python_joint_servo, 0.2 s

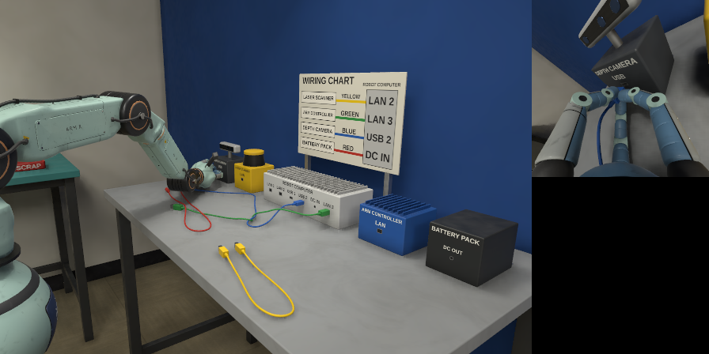R joints -34 72 59 -6 -41 157, 692 517 44, 78 62 -11, 16 -37 -91, 4, tips 0 -11 147, 4 2 142, -12 8 147. Torso joints 280. Base. Camera 21 -776 381, 56 79 -24, 82 -58 0
arm.servo_j([-0.589, 1.260, 1.036, -0.112, -0.719, 2.740])
arm.gripper.move(0.004)
arm.move_thumb(0.000, -0.011, 0.147)
arm.move_index(0.004, 0.002, 0.142)
arm.move_middle(-0.012, 0.008, 0.147)
torso.move(0.280)
base.move(0.000, 0.000, 0.000)

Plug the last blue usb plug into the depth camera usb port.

arm.servo_j([-0.589, 1.259, 1.036, -0.113, -0.718, 2.740])
arm.gripper.move(0.000)
arm.move_thumb(-0.001, -0.002, 0.143)
arm.move_middle(-0.002, -0.001, 0.141)
